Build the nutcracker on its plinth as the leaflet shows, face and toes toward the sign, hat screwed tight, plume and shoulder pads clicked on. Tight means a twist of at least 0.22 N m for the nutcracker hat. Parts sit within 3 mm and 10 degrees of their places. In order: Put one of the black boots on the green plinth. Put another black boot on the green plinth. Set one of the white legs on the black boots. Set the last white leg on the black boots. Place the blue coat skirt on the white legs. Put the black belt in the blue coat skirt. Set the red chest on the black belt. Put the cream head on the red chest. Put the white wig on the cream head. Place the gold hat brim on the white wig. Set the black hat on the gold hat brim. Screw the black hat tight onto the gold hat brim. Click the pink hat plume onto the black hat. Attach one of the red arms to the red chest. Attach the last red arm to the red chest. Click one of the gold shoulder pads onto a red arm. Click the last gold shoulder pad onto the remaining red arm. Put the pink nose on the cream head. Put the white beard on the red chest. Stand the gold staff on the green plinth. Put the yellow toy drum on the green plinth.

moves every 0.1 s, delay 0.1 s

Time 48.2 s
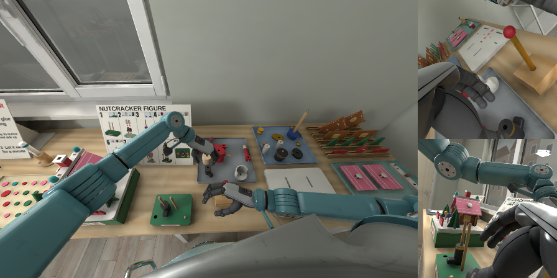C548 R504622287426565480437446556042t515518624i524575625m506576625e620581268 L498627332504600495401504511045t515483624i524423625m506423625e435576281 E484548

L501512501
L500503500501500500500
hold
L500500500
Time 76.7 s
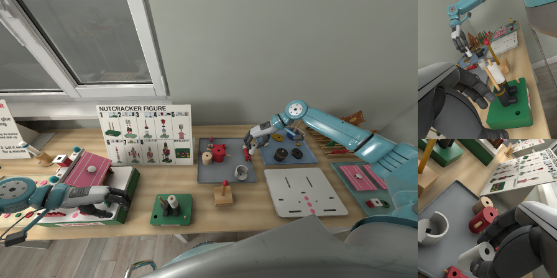C548 R549623349498600501400498504020t516530623i523565625m506564625e614570291 L429622283534593489414526457043t515482624i524424626m507424626e371559217 E484548

R456487471499475501500e481507517
R456487472499475501500
R455487472500475501500
R455486472500475501500
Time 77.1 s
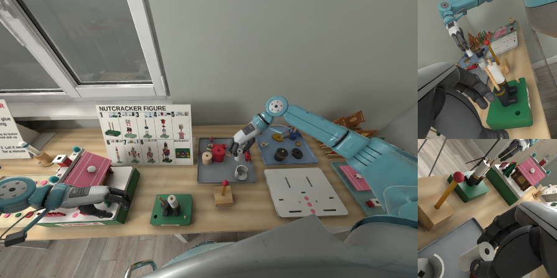C548 R530617337497600500406497467020t516530623i523565625m506564625e606574298 L429621283534593489414526457043t515482624i524424626m507424626e371559217 E484548

R456486473500475500500
R457487473500476500500
R457487473500478501500
R457487473500485501500
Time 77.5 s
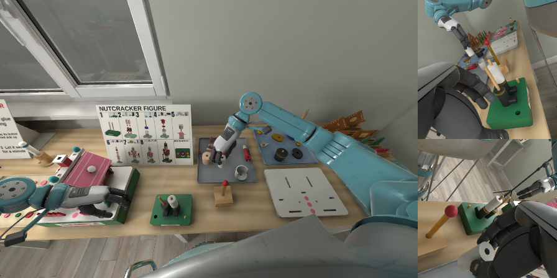C548 R511611324497600499424497435020t516530623i523565625m506564625e591577307 L429621283534593489413526457043t515482624i524424626m507424626e371559217 E484548

R457488473
R456488472499499500500
R456488472
R456488472
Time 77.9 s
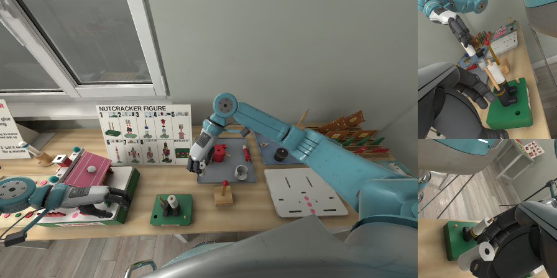C548 R495607314497600499431497428020t516530623i523565625m506564625e575579312 L429621283534593489413526457043t515482624i524424626m507424626e371559217 E484548

R455489471500500501500
R455490471
R455491472
R457495473
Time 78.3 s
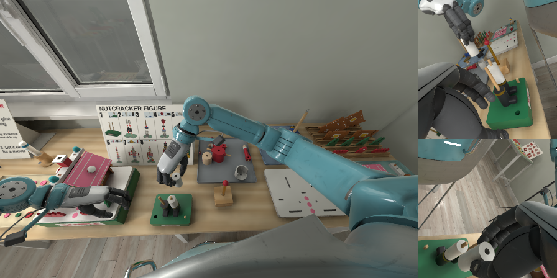C548 R473601300496600499431496428020t516530623i523565625m506564625e558579314 L429621283534593489414526457043t515482624i524424626m507424626e371559217 E484548

R462499476
R477508485
R492515494
R499512499
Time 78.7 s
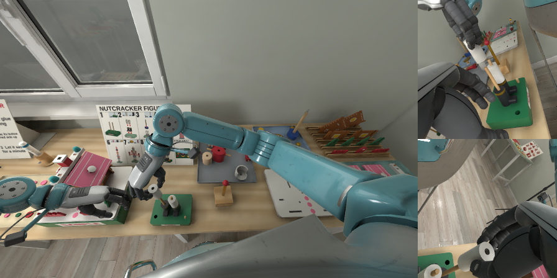C548 R460603291496600499431496428020t516530623i523565625m506564625e544579312 L429621283534593489414526457043t515482624i524424626m507424626e371559217 E484548

hold
hold
hold
R500503501
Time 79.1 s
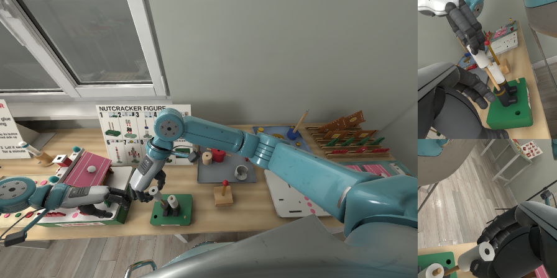C548 R460605291496600499430496428020t516530623i523565625m506564625e544581311 L429621283534593489414526457043t515482624i524424626m507424626e371559217 E484548

R500505502
R500504502501500500500
R500503501
R500503501
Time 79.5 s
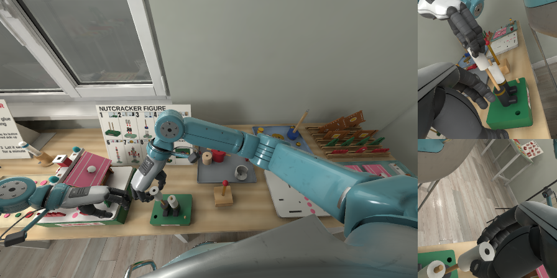C548 R460607292496600499431497428020t516530623i523565625m506564625e544581311 L429621283534593489414526457043t515482624i524424626m507424626e371559217 E484548

hold
R500501500
R499501499
R500501499
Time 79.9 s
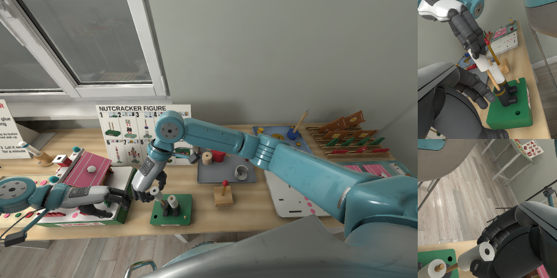C548 R460607292496600499431497428020t516530623i523565625m506564625e544582311 L429621283534593489414526457043t515482624i524424626m507424626e371559217 E484548

hold
R501501500
R501501500
R500501501
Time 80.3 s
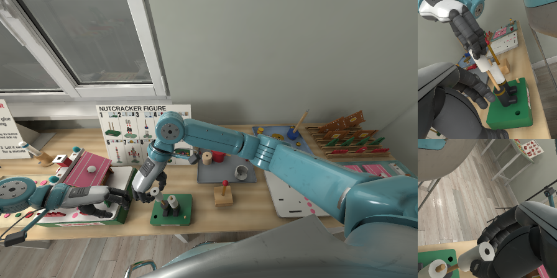C548 R460608292496600499431497428020t516530623i523565625m506564625e544582311 L429621283534593489414526457043t515482624i524424626m507424626e371559217 E484548

Rt501512497m500493497
R500502500
R500503499
hold
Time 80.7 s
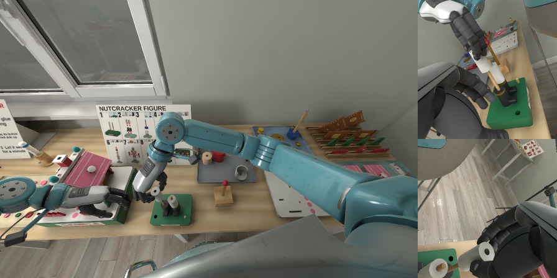C548 R460609292496600499431497428020t516530624i523565625m506564624e545582310 L429621283534593489414526457043t515482624i524424626m507424626e371559217 E484548

hold
hold
R500510500
R499520500
R499528500499500499500
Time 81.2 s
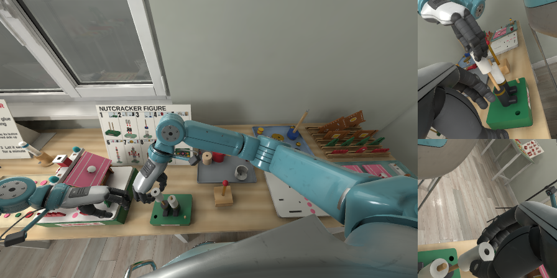C548 R460610292496600499431497428020t516530624i523565625m506564624e545583310 L429621283534593489414526457043t515482624i524424626m507424626e371559217 E484548

R499530500500500498500
R500526500
R500518500
R500511500500500500500e501500499
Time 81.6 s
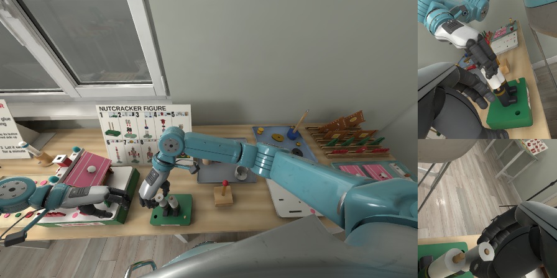C548 R460622292498600499431498428020t516530624i523565625m506564624e545587307 L429621283534593489414526457043t515482624i524424626m507424626e371559217 E484548

R500506500
hold
R500501500
hold
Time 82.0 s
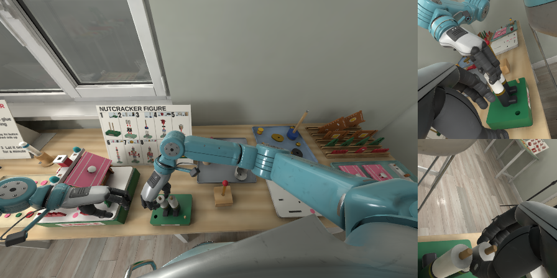C548 R460625292498600499431498428019t516530624i523565625m506564624e546587307 L429622283534593489414526457043t515482624i524424626m507424626e371559217 E484548

hold
Rt500506499i500497500m500497499 L500489515
Rt499500500i500499500m500499500 L499477531
Rt500499500i500501500m500501500 L499471540
R500499500t500499500i500502500m500502500 L498470542501500499500
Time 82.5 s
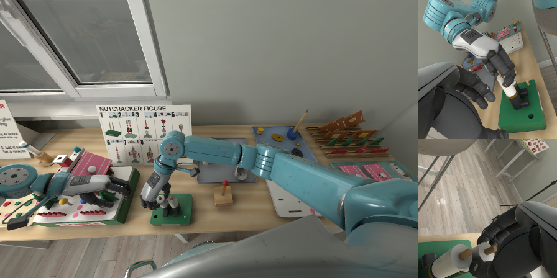C548 R460625292498600499431498428021t516528624i524565625m506564625e546587307 L429616292534593489414526457043t515482624i524424626m507424626e371560222 E484548

R500487500t500499500i500503500m500503500 L497470542503500494500
R502474501499502501500t500498500i500503500m500503500 L497470541505500490500e507502528
R511466500495508505500t500492500i500508500m500507500 L497471541506500488500
R523465499490515508500i500506500m500507500 L497472540507499488500
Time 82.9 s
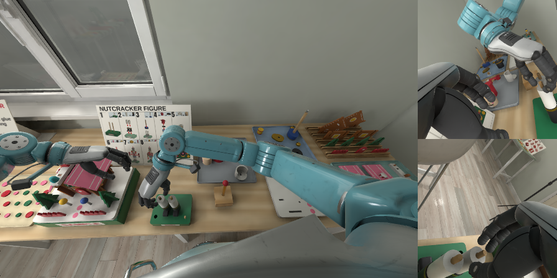C548 R461618292496600498429496430027t515526624i524568625m507568625e546586308 L428602310543590493417537459043t515482624i524424626m507424626e374562234 E484548

R537473497488519510500 L498474537507499488500
R548483495487520512500i500502500 L498478531506500490500
R553496493486521512500 L499487518503500494500
R554508492486521512500t500499500
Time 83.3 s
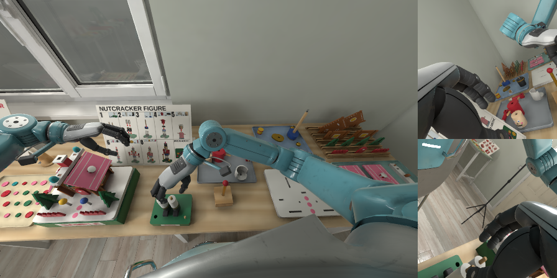C548 R476607290478596484415473455039t515520624i524574625m507574625e569590305 L427591325557582501424553463043t515482624i524424626m507424626e379564246 E484548

R551520492487521511500 L500499500
R547528493487520511500
R542530494488519511500
R535527495490517509500
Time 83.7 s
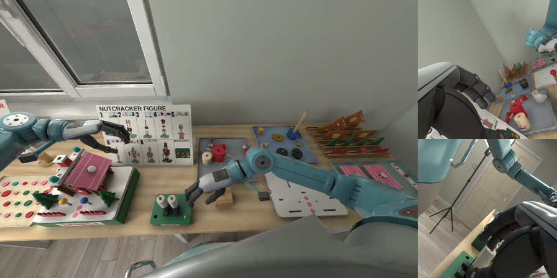C548 R494614288459588477412455485040t515519624i524575625m507574625e603592284 L427591325558582501425554463043t515482624i524424626m507424626e380564248 E484548

R521518497494510505500
hold
hold
hold
